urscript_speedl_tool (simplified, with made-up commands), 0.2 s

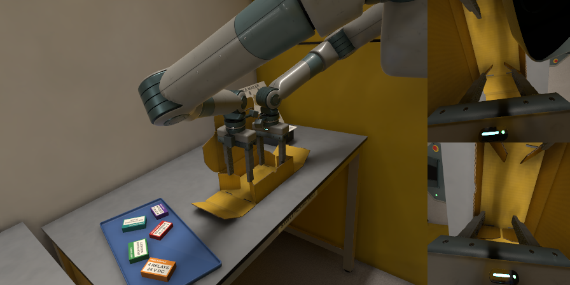R 157 537 1020, 0 100 0, -73 -1 68, 78. L 31 504 909, 0 100 2, 73 1 -69, 75. Base. Camera 584, -5 38 92, 99 12 0

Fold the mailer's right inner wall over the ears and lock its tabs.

right: speedl(in_tool([-0.029, -0.002, -0.202, 0.01, 0.05, 0.00]), a=5)
right: rq_move(94)
left: speedl(in_tool([0.000, 0.000, 0.000, 0.00, 0.00, 0.00]), a=5)
left: rq_move(103)
set_base([0.000, 0.000, 0.00])
